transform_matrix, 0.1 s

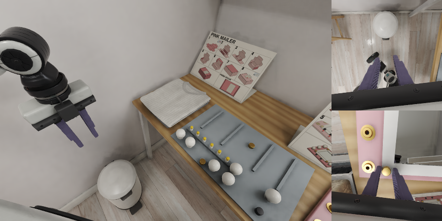R 253 -733 44, 0 0 -100, 77 63 0, 30. L 319 303 224, 0 0 -100, 86 -51 0, 36. Base. Camera 148 19 586, 67 16 -73, 23 -97 0
right matrix: -0.634 0.774 0.001 0.253 0.774 0.634 0.004 -0.733 0.003 0.004 -1.000 0.044; gripper: 0.030
left matrix: 0.505 0.863 0.000 0.319 0.863 -0.505 0.000 0.303 0.000 0.000 -1.000 0.224; gripper: 0.036
base: 0.000 0.000 0.000

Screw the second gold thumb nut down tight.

right matrix: -0.633 0.774 0.001 0.253 0.774 0.633 0.004 -0.733 0.003 0.004 -1.000 0.044; gripper: 0.026
